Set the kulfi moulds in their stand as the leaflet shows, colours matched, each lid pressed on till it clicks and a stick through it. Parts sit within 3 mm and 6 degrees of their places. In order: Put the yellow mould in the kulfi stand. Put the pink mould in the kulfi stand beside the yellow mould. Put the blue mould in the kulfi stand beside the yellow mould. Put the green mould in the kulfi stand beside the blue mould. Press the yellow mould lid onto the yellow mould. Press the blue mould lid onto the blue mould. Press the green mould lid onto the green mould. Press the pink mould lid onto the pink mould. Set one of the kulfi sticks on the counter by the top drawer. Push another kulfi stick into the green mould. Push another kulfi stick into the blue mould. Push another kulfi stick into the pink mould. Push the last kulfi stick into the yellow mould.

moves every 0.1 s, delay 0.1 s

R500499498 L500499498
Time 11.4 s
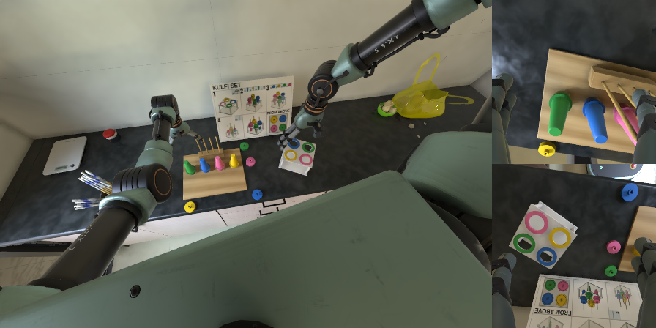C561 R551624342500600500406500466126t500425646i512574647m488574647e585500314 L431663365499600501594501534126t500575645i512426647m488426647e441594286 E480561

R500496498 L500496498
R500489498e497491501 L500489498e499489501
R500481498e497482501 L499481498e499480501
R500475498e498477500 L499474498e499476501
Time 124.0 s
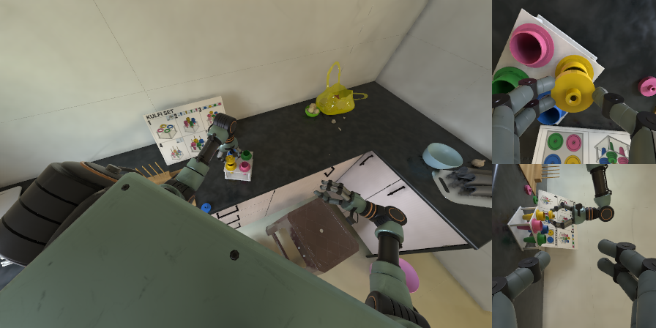C557 R576647312414500550499400500052t500465646i512534647m488534647e582626222 L486673369501600499409501459039t500529645i512472646m488472646e448625300 E530557

hold
hold
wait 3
L500501499
L499503499
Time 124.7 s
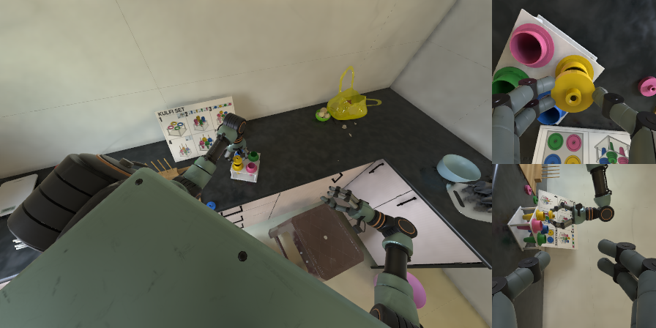C557 R579647309416500554499400500052t500465646i512534647m488534647e582626219 L491673370501600499407501463039t500529645i512472646m488472646e451625302 E532557

L499504499
L499505499500500501500
L500505499
L500504499
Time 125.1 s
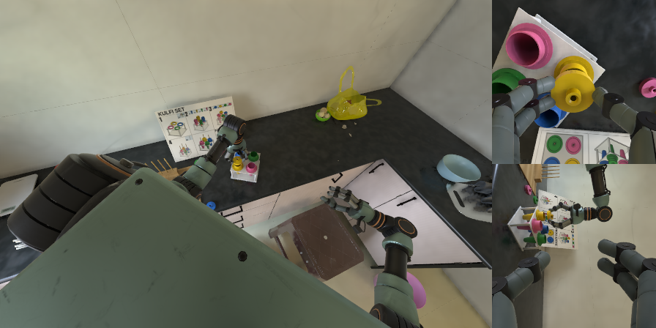C557 R579647309416500554499400500052t500465646i512534647m488534647e582626219 L491675370500600499407500463039t500529645i512472646m488472646e451625301 E532557

L499505498
L499505498
L500504499
L500504499
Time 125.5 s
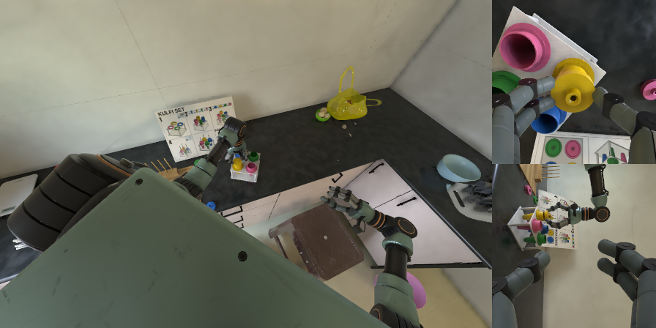C557 R579647309416500554499400500052t500465646i512534647m488534647e582626219 L491678370500600499407500463039t500529645i512472646m488472646e451625301 E532557

L499503499
L499502499
L499501499
L500500499
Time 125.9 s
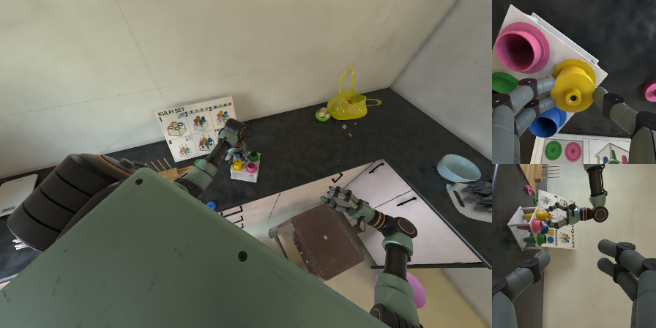C557 R579647309416500554499400500052t500465646i512534647m488534647e582626219 L491679370500600499407500463039t500529645i512472646m488472646e452625300 E532557

L500500499
L500500499
L499501499
hold
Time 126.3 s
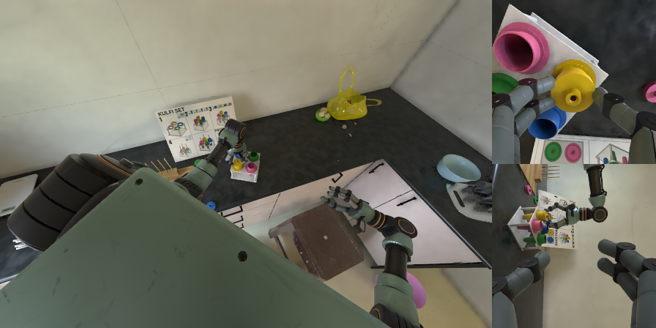C557 R579647309416500554499400500052t500465646i512534647m488534647e582626219 L491680370500600499407500463039t500529645i512472646m488472646e452625300 E532557

L499500499
L500500499
L500501499
hold
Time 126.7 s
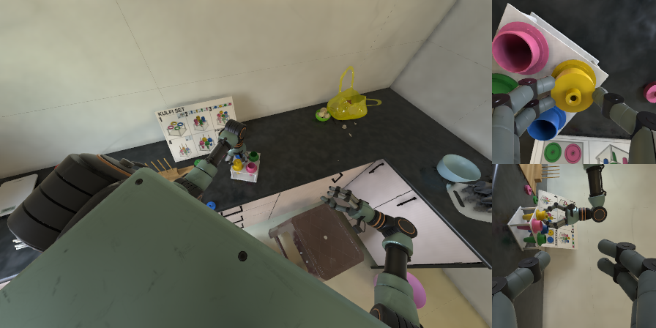C557 R579647309416500554499400500052t500465646i512534647m488534647e582626219 L491681370500600499407500463039t500529645i512472646m488472646e452626300 E532557

L500500499
L499500499
L499501499
hold
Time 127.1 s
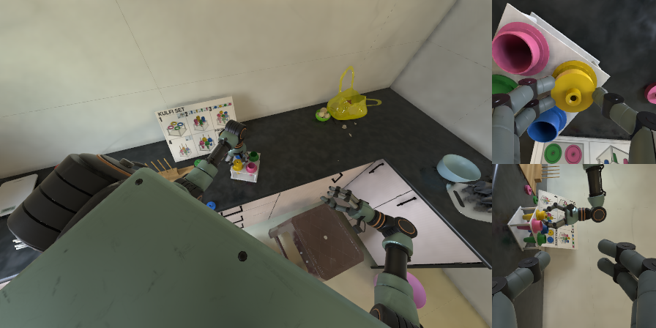C557 R579647309416500554499400500052t500465646i512534647m488534647e582626219 L491681370500600499407500463039t500529645i512472646m488472646e452626300 E532557

L500501499
hold
L500501499
hold
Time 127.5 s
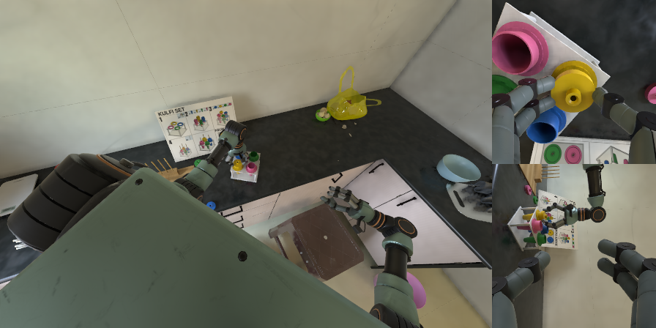C557 R579647309416500554499400500052t500465646i512534647m488534647e582626219 L491682370500600499407500463039t500529645i512472646m488472646e452626300 E532557

L499501499
L500499499
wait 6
L500500499
L500501499
L500502499
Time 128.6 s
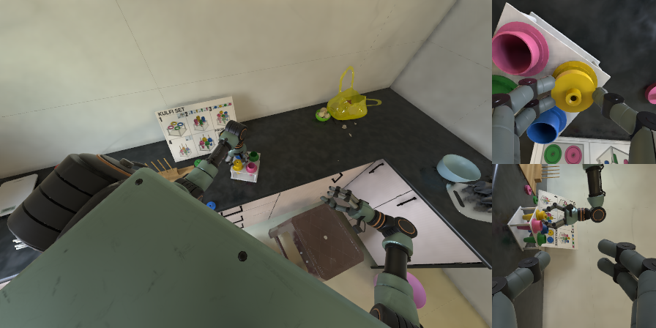C557 R579647309416500554499400500052t500465646i512534647m488534647e582626219 L491682370500600499407500463039t500529645i512472646m488473646e452626300 E532557

hold
L499502499
L499503499
hold
L500504499
hold
L499505499
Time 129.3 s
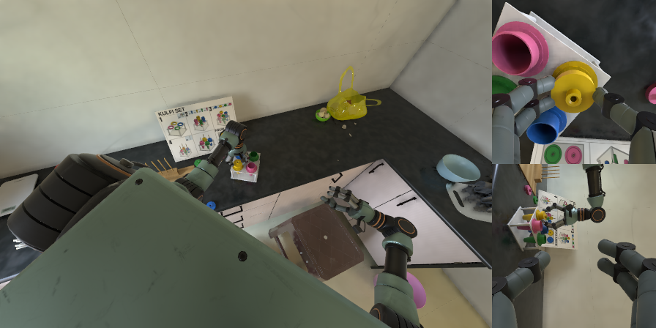C557 R579647309416500554499400500052t500465646i512534647m488534647e582626219 L491682370500600499407500463039t500529645i512473646m488473646e453626301 E532557

hold
L499505499
L499506499
hold
L499500500
L499500499
hold
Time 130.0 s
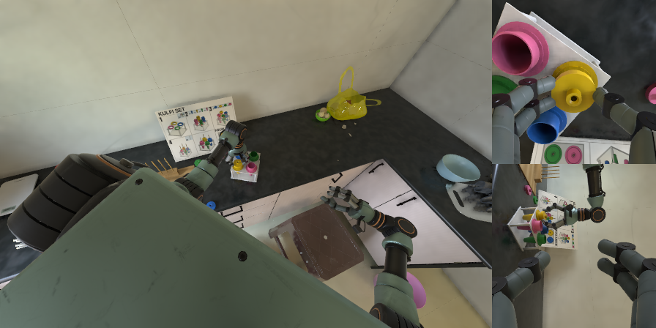C557 R579648309416500554499400500052t500465646i512534647m488534647e582626219 L491682370500600499407500463039t500529645i512473646m488473646e452625301 E532557

L499501499
hold
hold
L499500499
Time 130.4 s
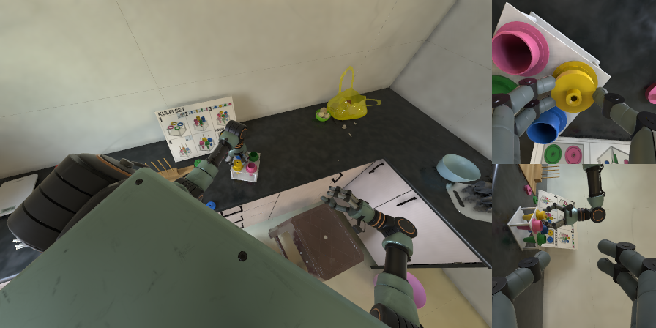C557 R579647309416500554499400500052t500465646i512534647m488534647e582626219 L491682370500600499407500463039t500529645i512473646m488473646e452626301 E532557

L499499499
L499498499
L499497499500500500500
hold
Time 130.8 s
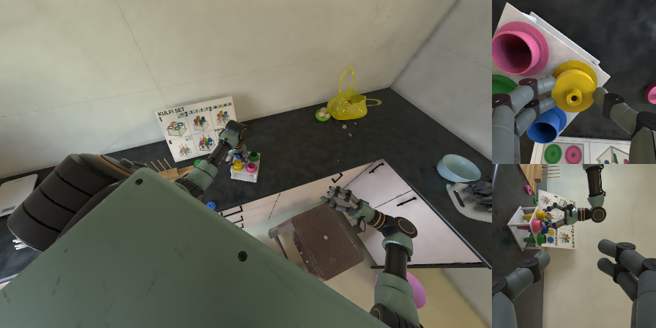C557 R579647309416500554499400500052t500465646i512534647m488534647e582626219 L491681370500600499407499463039t500529645i512473646m488473646e452626300 E532557

hold
L500498499
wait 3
L499500499
L499501499
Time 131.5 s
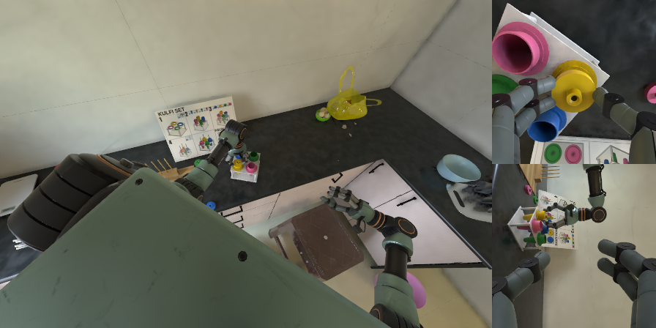C557 R579647309416500554499400500052t500465646i512534647m488534647e582626219 L491681370500600499407499463039t500529645i512473646m488473646e452625300 E532557

L499502499
L500501499
hold
hold
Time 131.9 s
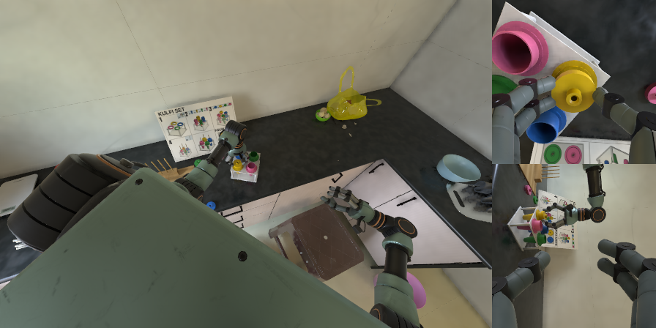C557 R579647309416500554499400500052t500465646i512534647m488534647e582626219 L491682370500600499407499463039t500529645i512473646m488473646e452625300 E532557

Lt500487497i500510498m500510498
Lt500496499i500503499m500504499
Lt500501500i500499500m500499500
Lt500502500i500498500m500498500
Lt500503500i500497500m500497500
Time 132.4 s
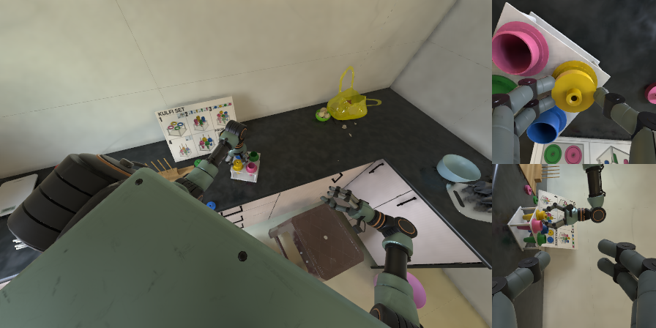C557 R579647309416500554499400500052t500465646i512534647m488534647e582626219 L491682370500600499407499463041t500530645i512472646m488472646e452625300 E532557

Lt500504500i500496500m500496500
Lt500507500i500493500m500492500
Lt500505500m500494500
L499499499
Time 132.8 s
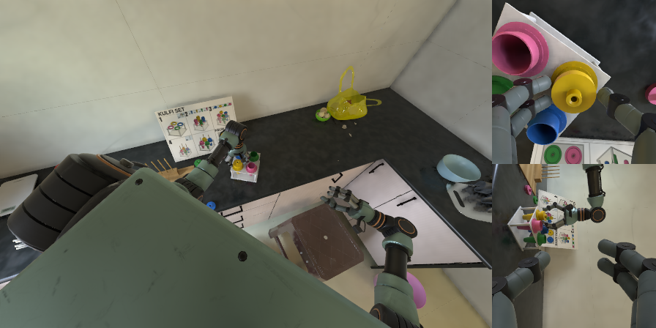C557 R579647309416500554499400500052t500465646i512534647m488534647e582626219 L491682370500600499407499463053t500536645i512466646m488466646e452626300 E532557

hold
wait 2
L500495499
L500490499
L499485498
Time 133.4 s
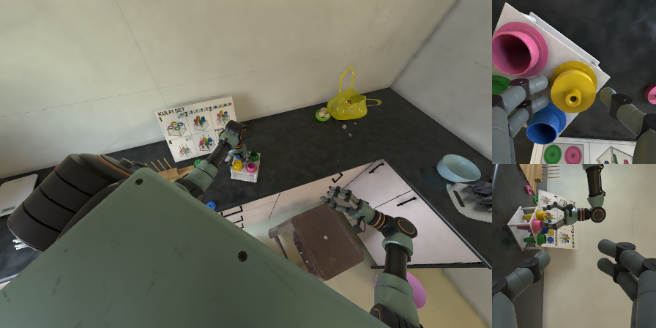C557 R579647309416500554499400500052t500465646i512534647m488534647e582626219 L491681370500600499407499463057t500538645i512464646m488464646e452625300 E532557

L498482497
L494483491
L489487485
L484493479
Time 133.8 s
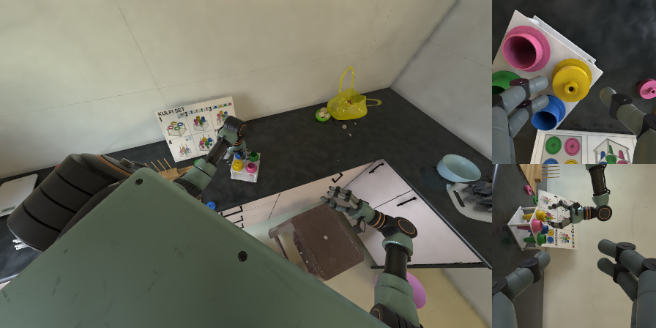C557 R579648309416500554499400500052t500465646i512534647m488534647e581626219 L490674368500600499407500463057t500538645i512464646m488464646e450626300 E532557

L480497473
L479499471
L480499472
L481499472
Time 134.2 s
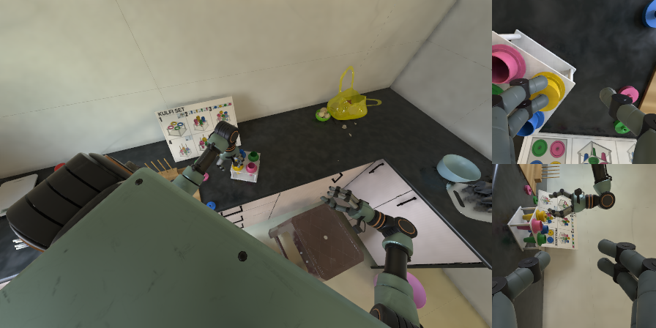C557 R579647309416500554499400500052t500465646i512534647m488534647e582626219 L482673358500600499407500463057t500538645i512464646m488464646e439627292 E532557

L481500472
L481503472
L482507473500499499500
L482511473
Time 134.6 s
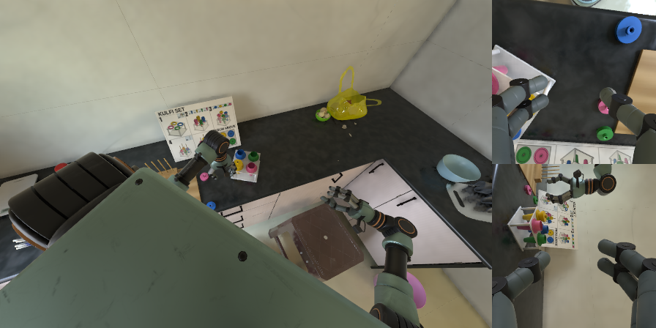C557 R579647309416500554499400500052t500465646i512534647m488534647e582626219 L474673346500600499407500463057t500538645i512464646m488464646e425625284 E532557

L482513475
L482514475
L483515475
L482515475
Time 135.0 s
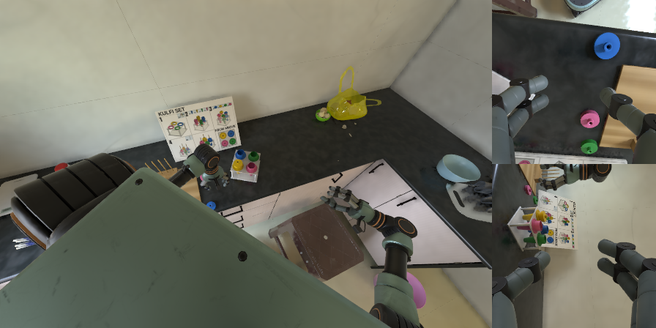C557 R579647309416500554499400500052t500465646i512534647m488534647e582626219 L466679335501600499407500462057t500538645i512464646m488464646e413621276 E532557

L483515477
L486517480
L489520483
L493520488
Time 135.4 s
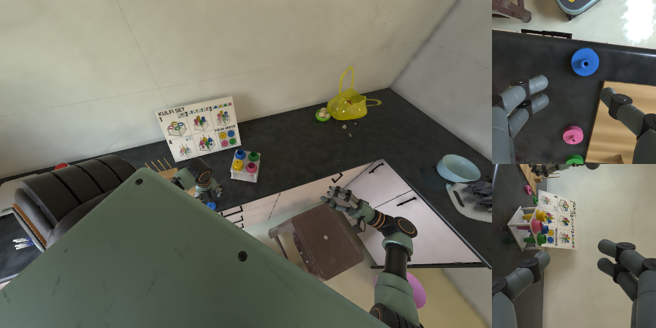C557 R579647309416500554499400500052t500465646i512534647m488534647e582626219 L459687325501600499407500462057t500538645i512464646m488464646e405616268 E532557

L495519492
L497514495
L498510497
L499505498
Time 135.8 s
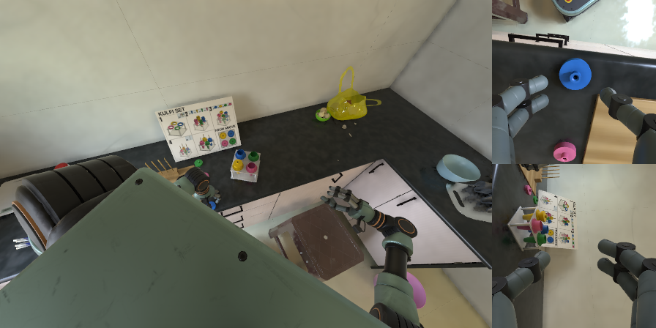C557 R579647309416500554499400500052t500465646i512534647m488534647e582626219 L457695322501600499407500462057t500538645i512464646m488464646e407616263 E532557

hold
hold
hold
L499502499
L499504499
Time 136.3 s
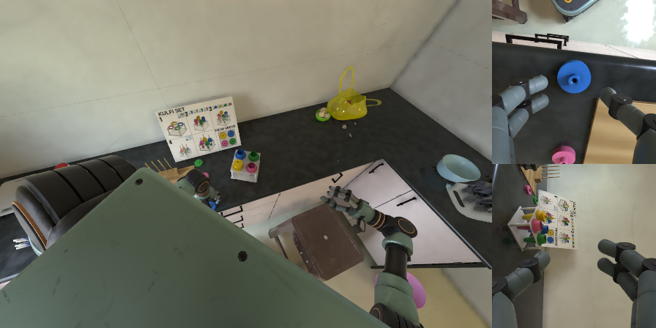C557 R579647309416500554499400500052t500465646i512534647m488534647e582626219 L457696321501600499407500462057t500538645i512464646m488464646e407617262 E532557

L500505499500500499500
L500505499
L500505498
L500505498
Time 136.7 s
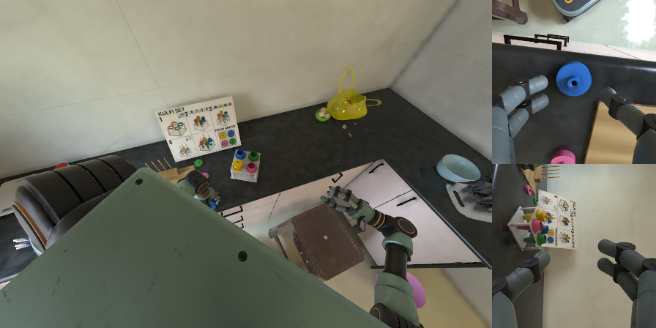C557 R579647309416500554499400500052t500465646i512534647m488534647e582626219 L457699321501600499407501462057t500538645i512464646m488464646e408617261 E532557

L500505498
L499504499
L499504499
L500505499
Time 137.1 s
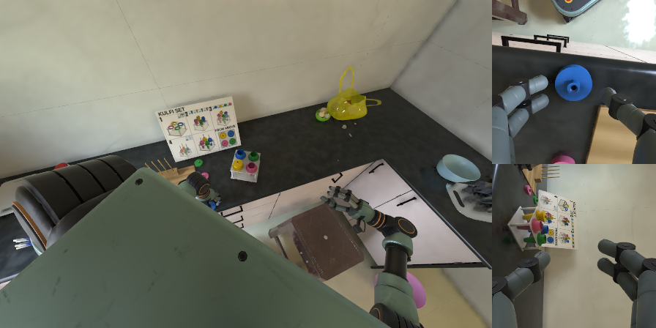C557 R579647309416500554499400500052t500465646i512534647m488534647e582626219 L457701321501600499407501462057t500538645i512464646m488464646e409618261 E532557

L500505499
L500505499
L499505499
L499505499
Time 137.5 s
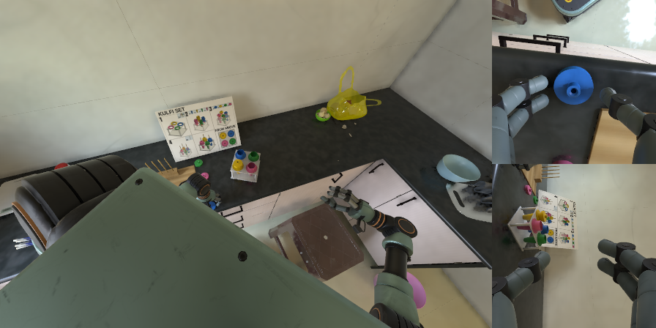C557 R579647309416500554499400500052t500465646i512534647m488534647e582626219 L457704321501600499407501462057t500538645i512464646m488464646e411619260 E532557

L500505500
L500504500
L500503499
L500503499
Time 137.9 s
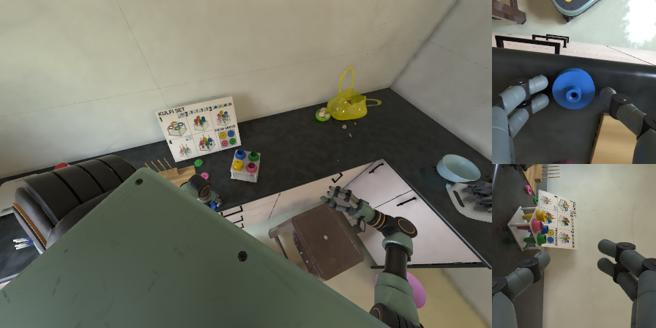C557 R579647309416500554499400500052t500465646i512534647m488534647e582626219 L457706321501600499407501462057t500538645i512464646m488464646e412620260 E532557

hold
L499500499
L499500499
L500501499
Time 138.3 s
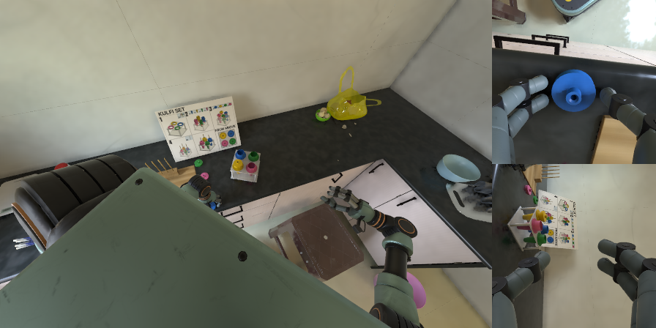C557 R579647309416500554499400500052t500465646i512534647m488534647e582626219 L457707321501600499407501462057t500538645i512464646m488464646e413620260 E532557

L500501499
hold
L499500499
hold
L499500499499500500500m500499501
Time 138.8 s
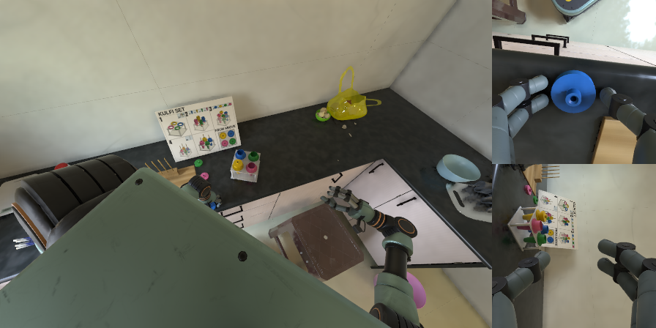C557 R579647309416500554499400500052t500465646i512534647m488534647e582626219 L457708321501600499407501462057t500538645i512464646m488463646e413620260 E532557

hold
L500499499500500500500
hold
L500500499
hold
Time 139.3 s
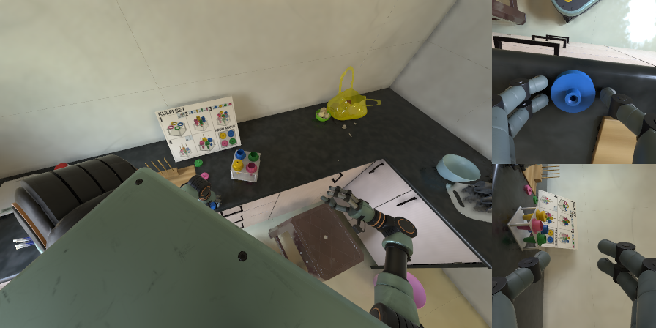C557 R579647309416500554499400500052t500465646i512534647m488534647e582626219 L457707321502600499407501462057t500538645i512464646m488463647e413620260 E532557

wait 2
Lt500499500i500501500m500501500
Lt500495501i500505501m500505500
hold
Lt500495500i500505500m500505500
Lt500494500i500505500m500505500
Lt500494500i500505500m500505500
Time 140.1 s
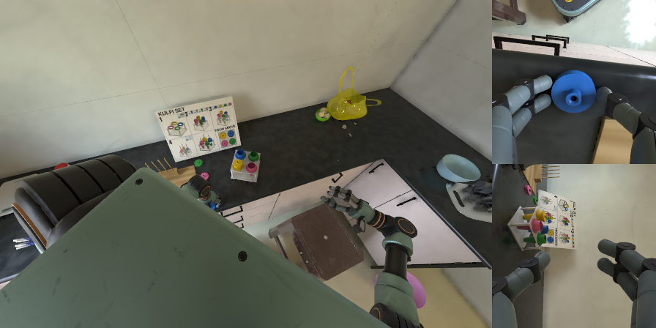C557 R579647309416500554499400500052t500465646i512534647m488534647e582626219 L457707321502600499407501462046t500532646i512469647m488467647e413620260 E532557

Lt500495500i500505500m500505500
Lt500500499i500500499m500506500
Lt500497499i500502499m500502499
Lt500489497i500507498m500506498
